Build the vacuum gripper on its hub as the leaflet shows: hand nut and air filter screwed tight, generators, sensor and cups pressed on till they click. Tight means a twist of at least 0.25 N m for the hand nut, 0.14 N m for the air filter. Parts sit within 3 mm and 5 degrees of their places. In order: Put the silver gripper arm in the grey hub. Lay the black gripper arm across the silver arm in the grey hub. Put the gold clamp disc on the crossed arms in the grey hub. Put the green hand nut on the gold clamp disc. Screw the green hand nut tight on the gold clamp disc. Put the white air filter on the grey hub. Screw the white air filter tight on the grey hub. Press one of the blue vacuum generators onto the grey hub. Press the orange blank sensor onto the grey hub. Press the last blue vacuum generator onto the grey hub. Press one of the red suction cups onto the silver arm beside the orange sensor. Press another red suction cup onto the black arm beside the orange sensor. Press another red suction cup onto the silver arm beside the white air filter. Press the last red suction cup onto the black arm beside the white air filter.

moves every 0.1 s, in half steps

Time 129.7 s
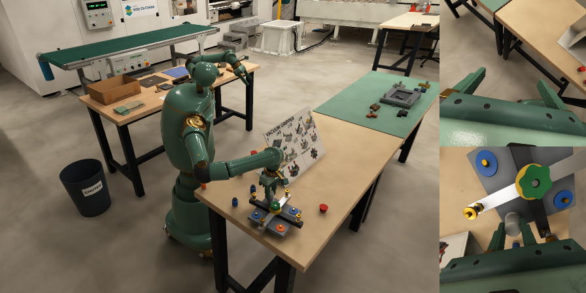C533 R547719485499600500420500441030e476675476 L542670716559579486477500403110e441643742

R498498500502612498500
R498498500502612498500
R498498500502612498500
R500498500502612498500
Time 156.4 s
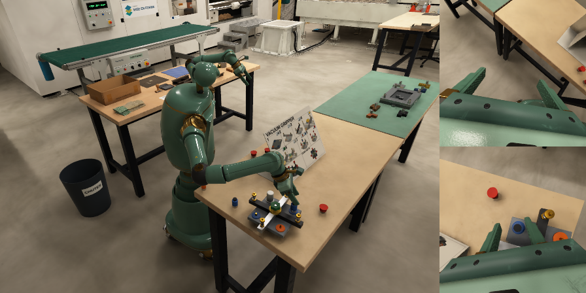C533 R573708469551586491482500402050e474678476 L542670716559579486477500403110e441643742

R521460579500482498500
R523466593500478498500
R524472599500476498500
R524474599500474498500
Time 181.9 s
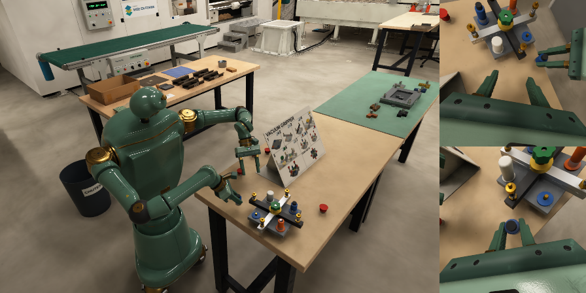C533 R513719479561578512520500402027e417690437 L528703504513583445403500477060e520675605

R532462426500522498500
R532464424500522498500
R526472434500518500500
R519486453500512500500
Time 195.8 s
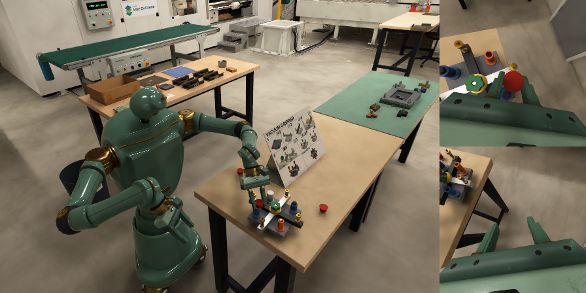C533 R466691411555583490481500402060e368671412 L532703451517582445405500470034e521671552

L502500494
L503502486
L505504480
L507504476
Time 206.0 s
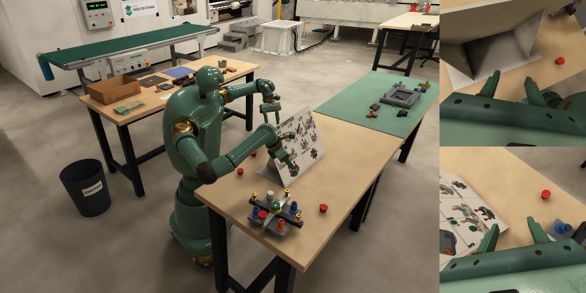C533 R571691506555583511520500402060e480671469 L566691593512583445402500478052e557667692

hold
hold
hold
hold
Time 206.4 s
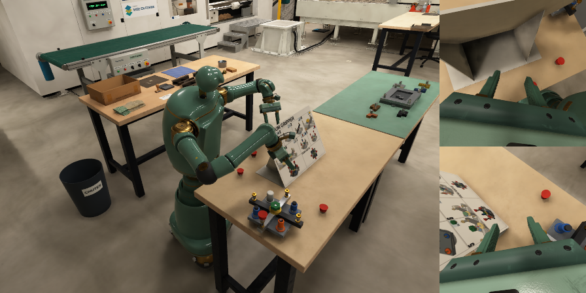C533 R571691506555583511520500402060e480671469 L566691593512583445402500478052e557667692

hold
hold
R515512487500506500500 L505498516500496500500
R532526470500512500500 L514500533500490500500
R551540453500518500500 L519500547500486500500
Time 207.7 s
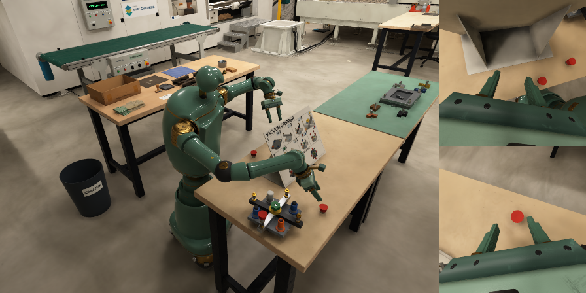C533 R601715479556583490482500402060e498680483 L571691607520583448406500465052e549667704

R515510485500506498500
R506504494500504498500
R500500498
hold
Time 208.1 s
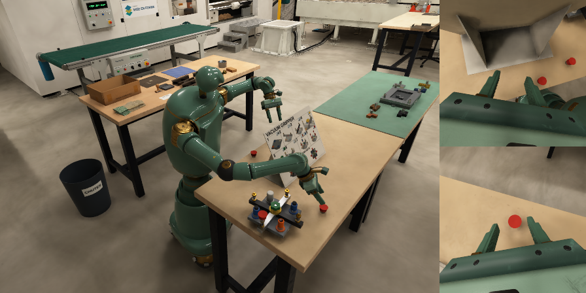C533 R603717477556582488479500402060e500680484 L571691607520583448406500465052e549667704

hold
hold
R506510498
R514526495
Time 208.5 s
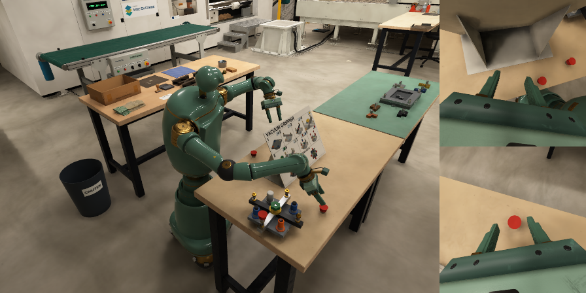C533 R604719477556582488479500402060e501680485 L571691607520583448406500465052e549667704

R520540495
R520548495
R514550497498500498500
R506548498
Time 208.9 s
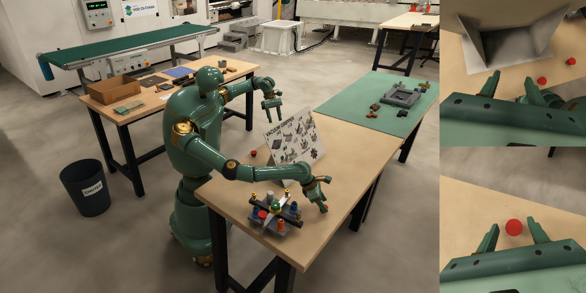C533 R608729476556582488479500402060e504684490 L571691607520583448406500465052e549667704

R502538498
R500526500
hold
R498502500
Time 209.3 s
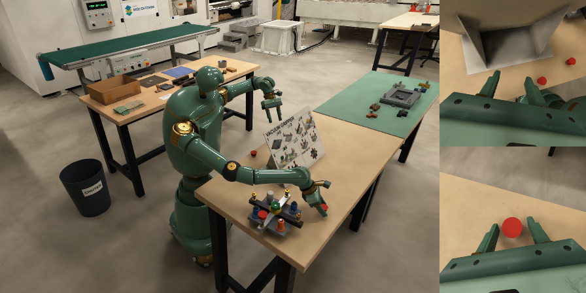C533 R608734476556582488479500402060e505687491 L571691607520583448406500465052e549667704

hold
hold
R500498500500500500460
R500498500500500500460
R500498500500500500460
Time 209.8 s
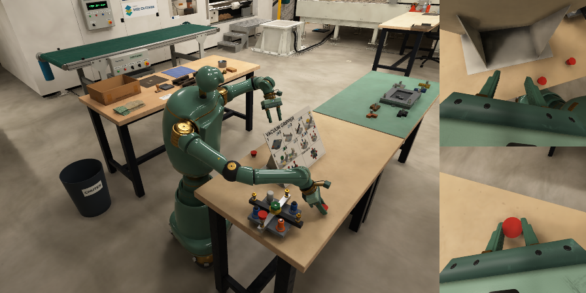C533 R608734476556582488479500402034e505687492 L571691607520583448406500465052e549667704

R498498500500500500490
R498496500500500500490
R498484500500500500490
R500468500
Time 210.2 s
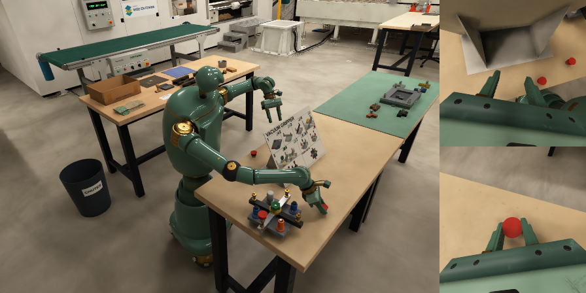C533 R608733476556582488479500402034e505686491 L571691607520583448406500465052e549667704

R496456500
R494456498
R496472498
hold
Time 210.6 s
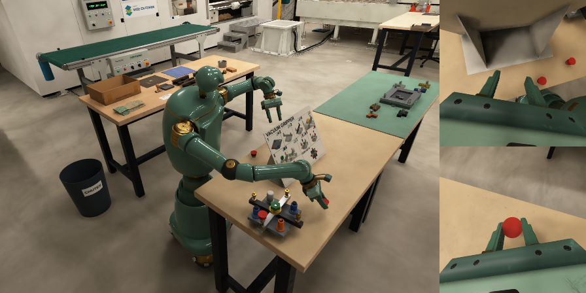C533 R607725475556582488479500402034e504683489 L571691607520583447406500465052e549667704

hold
hold
R490474495
R475452489
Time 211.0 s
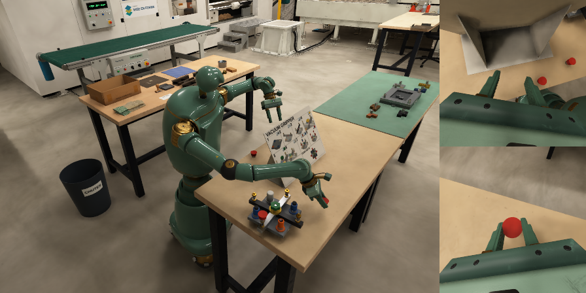C533 R606722474556582488479499402034e503682488 L571691607520583448406500465052e549667704

R455436477
R436434466
R419442456
R409454453
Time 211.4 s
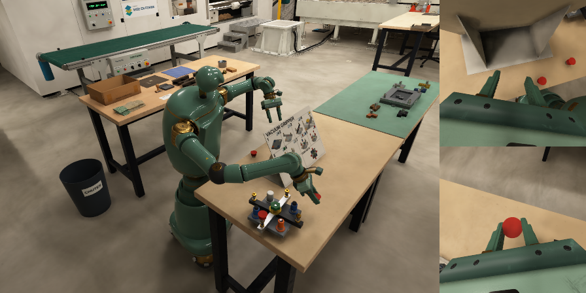C533 R592709467557581487479499402034e491677477 L571691607520583447406500465052e549667704

R403464449
R403470447
R405474449
R409476451
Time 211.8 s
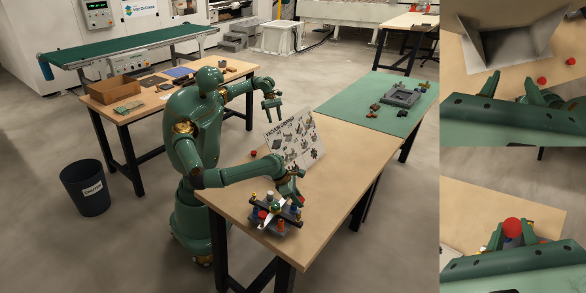C533 R572703456557581487479499402034e472675466 L571691607520583447406500465052e549667704

R426486460
R446498473
R471506486
R490510493
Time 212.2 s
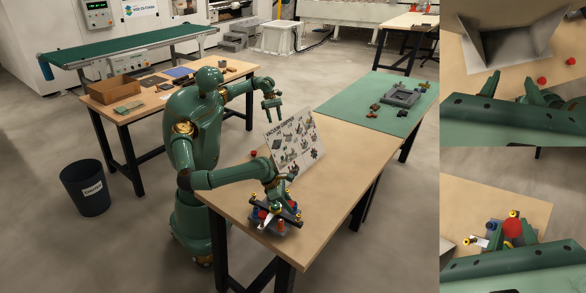C533 R562703450556582488479500402034e461674463 L571691607520583447406500465052e549667704

R498508498
hold
hold
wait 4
R506502500
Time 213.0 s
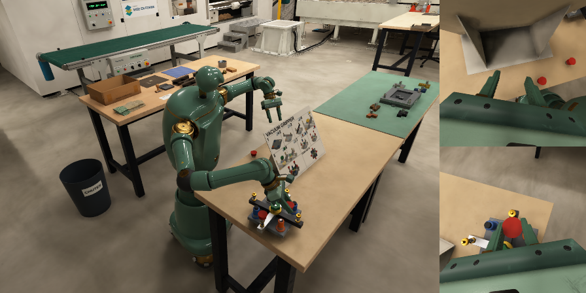C533 R562703450556582488479500402034e461675463 L571691607520583448406500465052e549667704

R514504499
R524508497
R528510494
R530512494
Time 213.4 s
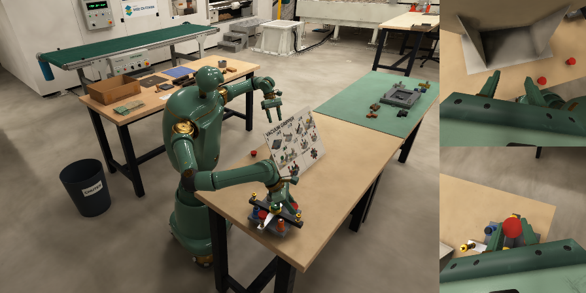C533 R567705449556582488479500402034e465676464 L571691607520583448406500465052e549667704

R530510494
R526508495
R518508495
R512514495
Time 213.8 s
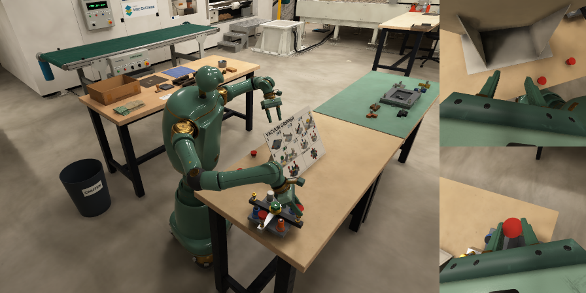C533 R572706449557582488479500402034e471676466 L571691607520583447406500465052e549667704

R506520498
R500524498
R500530498
R500534498
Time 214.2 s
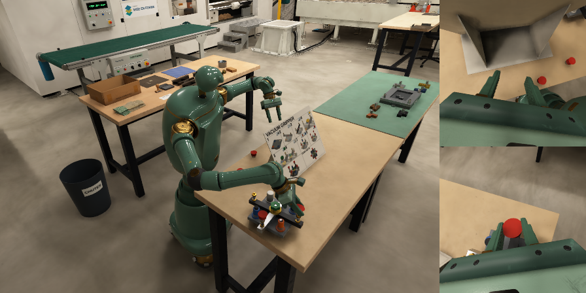C533 R573706449558580487480499402034e471677466 L571691607520583447406500465052e549667704

R500540496
R498540492
R497538490
R497538490
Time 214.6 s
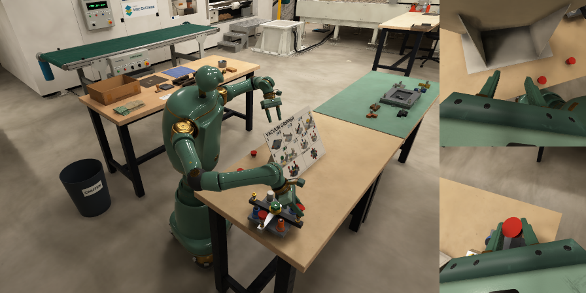C533 R573708450558580488480500402034e471678466 L571691608520583447406500465052e549667704

hold
hold
hold
R500506500500500500490
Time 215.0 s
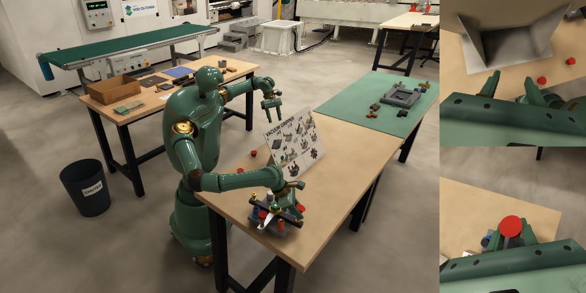C533 R573711448557581488479500402032e471678466 L571691607520583447406500465052e549667704

R500486502500500498490
R500478500500500500490
R494478498500500504490
R476488503500500504490
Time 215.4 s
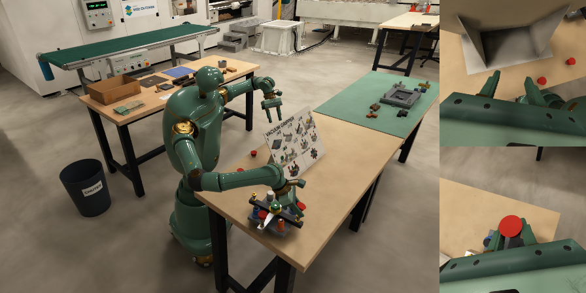C533 R573708448557581488480499402031e471677466 L571691607520583447406500465052e549667704

R460494508
R456496508
R462496508
R476498505
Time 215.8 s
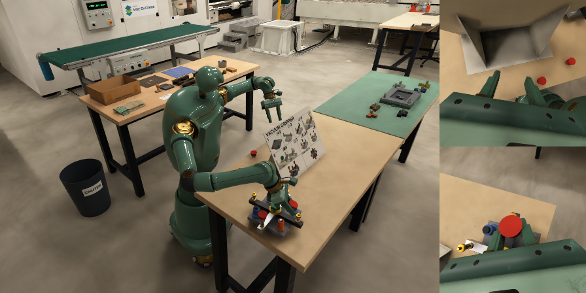C533 R565707450556582487479499402031e463676464 L571691607520583447406500465052e549667704

R486500503
R492500502
hold
hold
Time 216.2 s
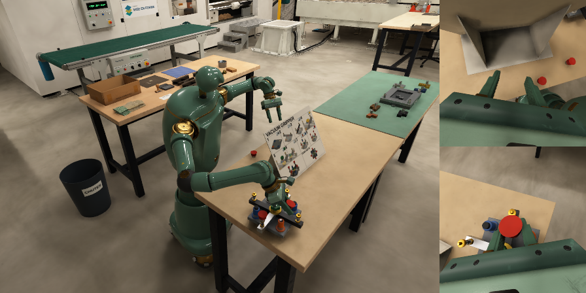C533 R563707450556582488479499402031e461676463 L571691607520583448406500465052e549667704

hold
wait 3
R508500500499500490500
R518502497497500480500
R526502493495500474500
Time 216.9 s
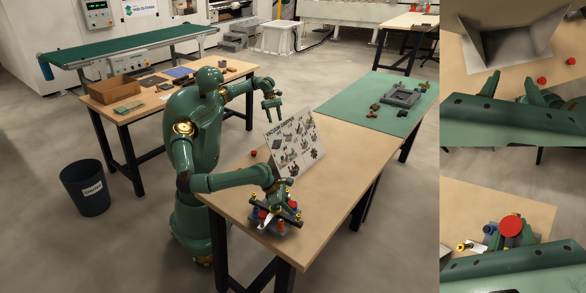C533 R565707450563576487479500402031e460678463 L571691607520583448406500465052e549667704

R532502492497500474500
R534504492497500474500
R532504494495500476500
R526502495495500476500
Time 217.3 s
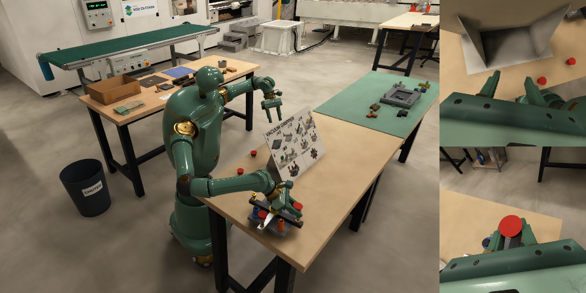C533 R573708448576563485480501402031e459682464 L571691607520583448406500465052e549667704

R520500495497500476500
R512504497497500484500
R504510500
R500512500
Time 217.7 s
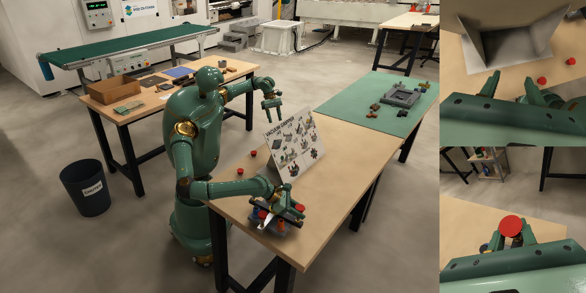C533 R575710448581556484480501402031e458686465 L571691607520583448406500465052e549667704

R498510500
R498510500
R498510500
R500512500
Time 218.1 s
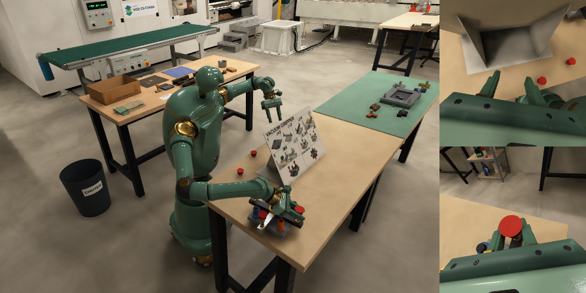C533 R575712448581556484480501402031e458687465 L571691607520583448406500465052e549667704

R500510500
hold
hold
R498502502
R498498502
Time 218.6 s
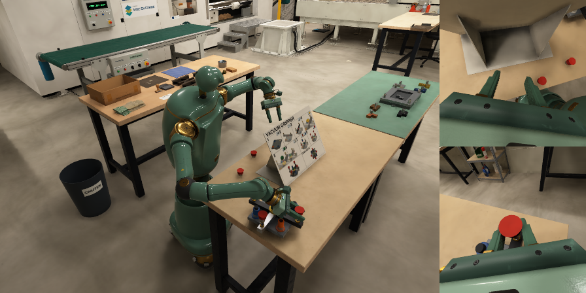C533 R575712448582555484480502402031e458687465 L571691607520583448406500465052e549667704

R498496502
hold
hold
R498496502500500500529
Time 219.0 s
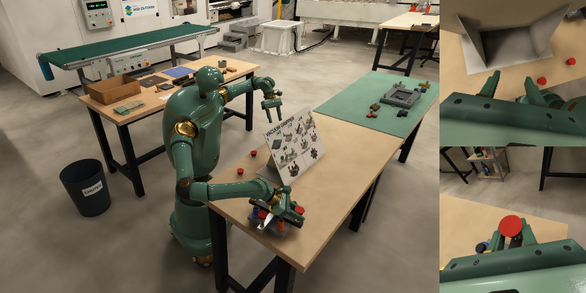C533 R575712448581556484480502402032e458687465 L571691607520583448406500465052e549667704

hold
R498498500
hold
R498490500
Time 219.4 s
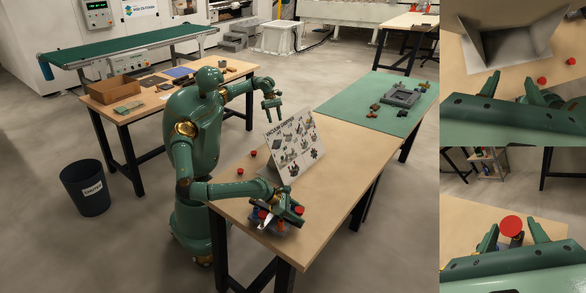C533 R575712448581556484480502402060e458687465 L571691607520583448406500465052e549667704

R496472502500498500500
R478462507500492502500
R451466513500484504500
R425478520500476506500
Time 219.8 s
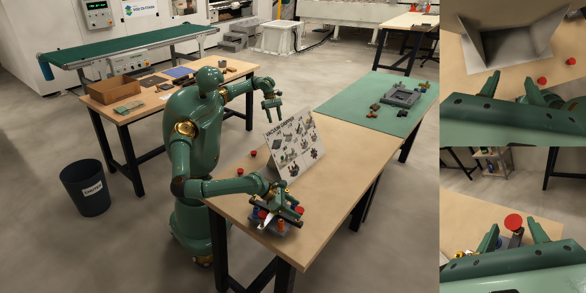C533 R568705450581558491488501401060e453683463 L571691607520583447406500465052e549667704

R405490527501468510500
R400496538499464510500
R407500549499462510500
R421500561499462512500
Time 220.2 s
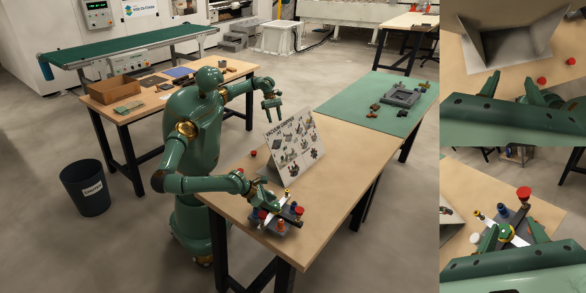C533 R547704458577563510513500401060e435675463 L571691607520583447406500465052e549667704

R438498574499462512500
R453500583499460512500
R467500588499460510500
R479498591497462510500
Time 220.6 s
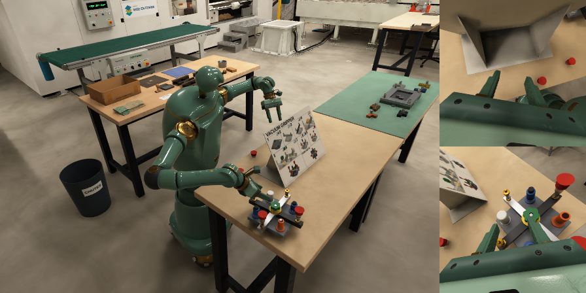C533 R538704476566569529540500408060e429670463 L571691607520583448406500465052e549667704

R485496593497462510500
R489496593495462510500
R489496595495462510500
R489498595494462508500
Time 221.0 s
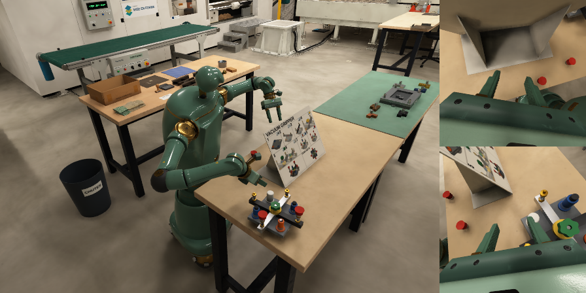C533 R536703495551575542563500423060e435674462 L571691607520583448406500465052e549667704

R487496597492462508500
R488496601492462508500
R488494607492462506500
R488494609492466504500
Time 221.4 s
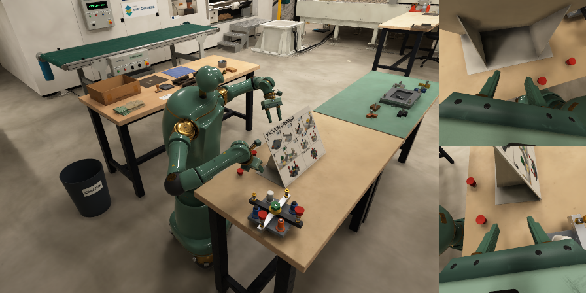C533 R533702518535580549582499443060e448678462 L571691607520583448406500465052e549667704

R488494611494470504500
R488494611496478504500
R490494611498490502500
R492492613
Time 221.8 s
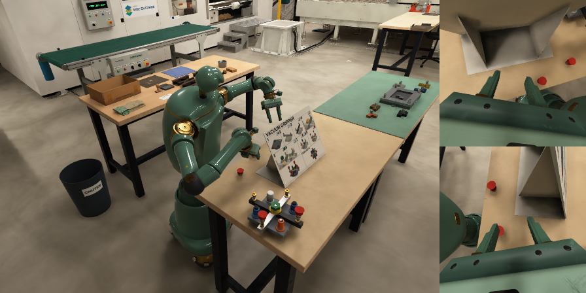C533 R531701541526582551589500454060e466682465 L571691607520583448406500465052e549667704

R492492613
R496492612
R500492610
R506494604
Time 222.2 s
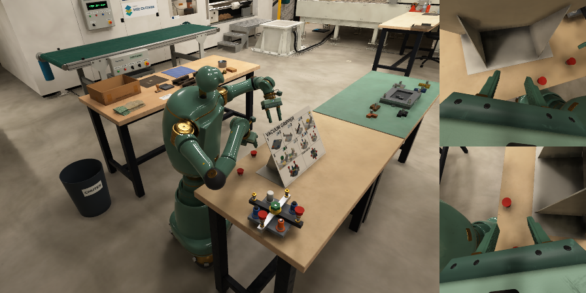C533 R530700565526582550589500454060e487683475 L571691607520583448406500465052e549667704

R511496594
R516498575
R519504555
R520522543
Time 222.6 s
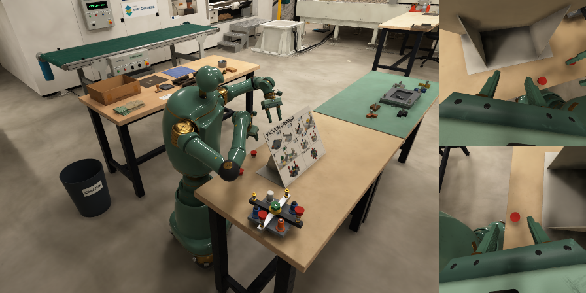C533 R534701580526582550589500454060e502682486 L571691607520583448406500465052e549667704

R522550537
R516566527
R509564516
R504550506
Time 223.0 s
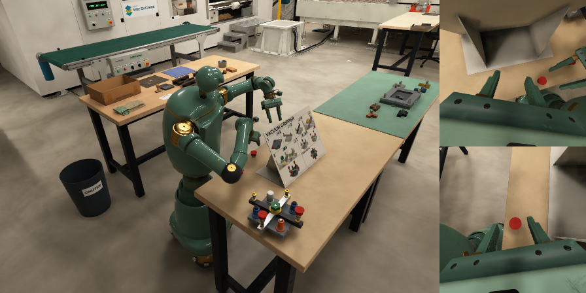C533 R536714586526582551589500454060e503689491 L571691607520583448406500465052e549667704

R500534500
R500518498
hold
hold
hold
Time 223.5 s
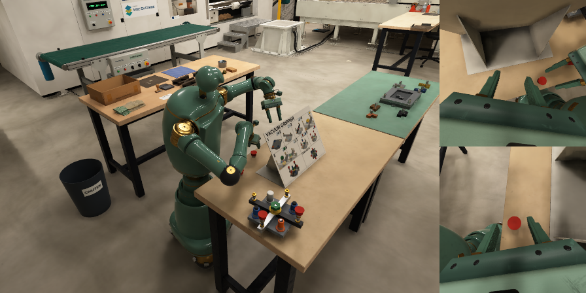C533 R537717586527582551589500454060e502693491 L571691607520583448406500465052e549667704

R502512506
R505528512
R507542516
R507550516500498500500
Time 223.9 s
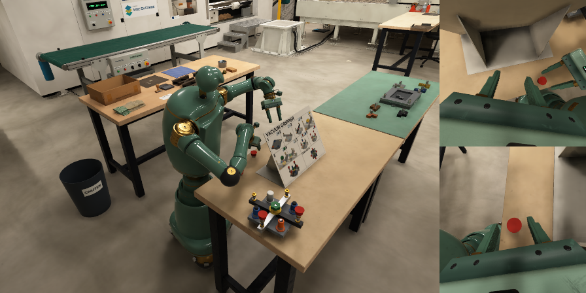C533 R538722588526582551589500454060e502696493 L571691607520583448406500465052e549667704

R505552510
R502548504
R500540502
R500526500
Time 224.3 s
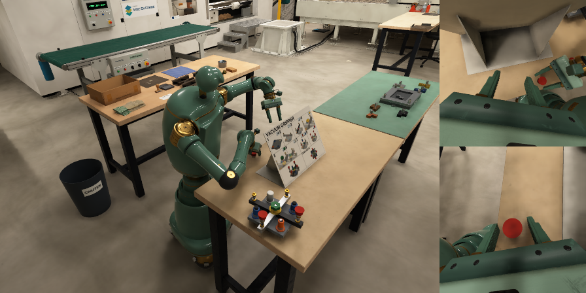C533 R539733589526582551589500455060e500701494 L571691607520583448406500465052e549667704

R500514500
R498504500
hold
hold
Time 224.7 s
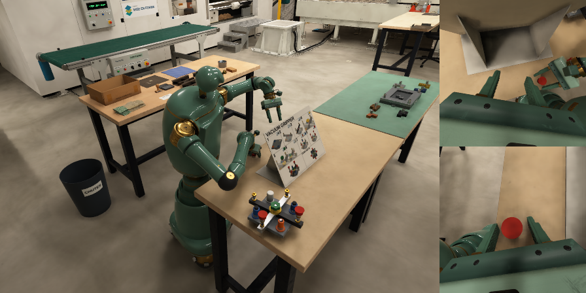C533 R539735589526582551589500455060e499702494 L571691607520583448406500465052e549667704

R500498500500500500460
R500498500500500500460
R500500500500500500460
R498500500500500500490
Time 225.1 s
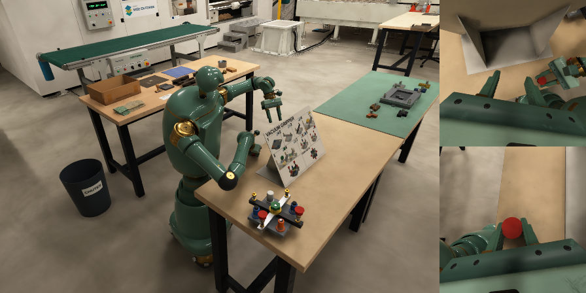C533 R539735589526582551589500455035e499702494 L571691607520583448406500465052e549667704

R498496500500500500490
R498484500500500500490
R500470500
R500460498500502500500
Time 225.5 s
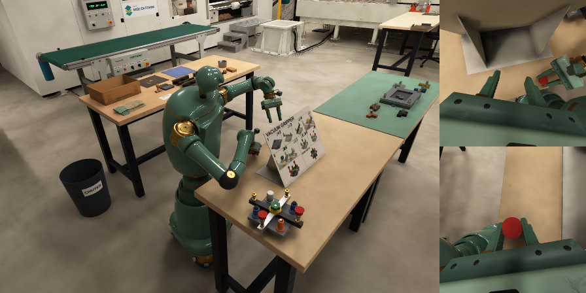C533 R539730589526582551589500455034e500701494 L571691607520583448406500465052e549667704

R498458498
R498474498500502500500
R498490500
R500498500
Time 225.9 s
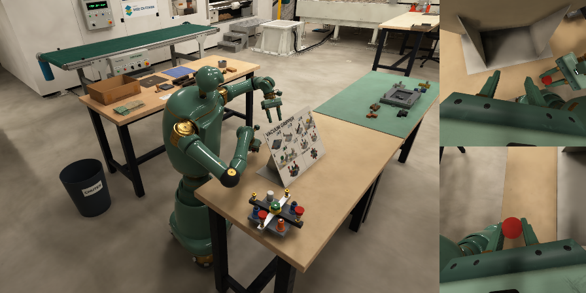C533 R538726589527582551588500453034e502698494 L571691607520583448406500465052e549667704

hold
hold
hold
R498474492500502500500
R495450480500506500500
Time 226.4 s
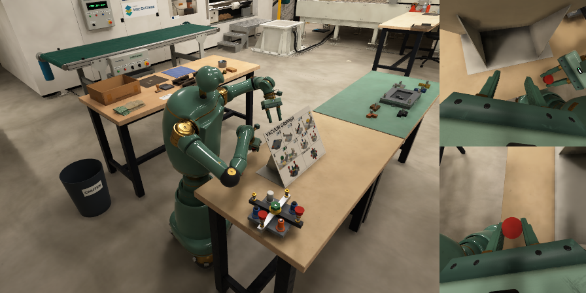C533 R538722587528582550588500452034e502697493 L571691607520583448406500465052e549667704

R490432459500508500500
R487424439500510500500
R483432417500512500500
R483446405500514500500
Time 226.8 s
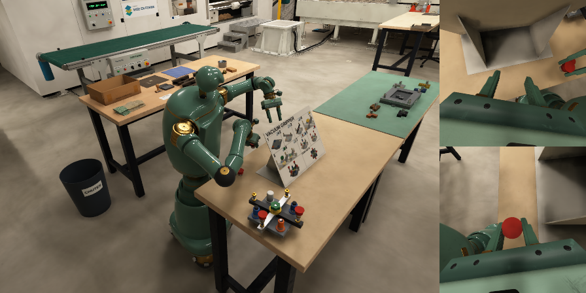C533 R536708573532582548584499445034e497688484 L571691607520583447406500465052e549667704

R484460395500516500500
R488472391500516502500
R496482386500516502500
R506488386498516502500
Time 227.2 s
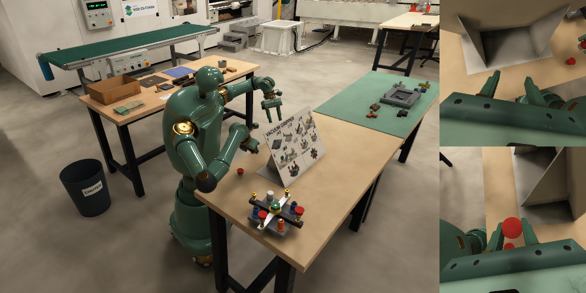C533 R534702549537582544576500435034e478683470 L571691607520583447406500465052e549667704

R516492385498516500500
R524496386500516500500
R534496388500516500500
R540496390498516500500
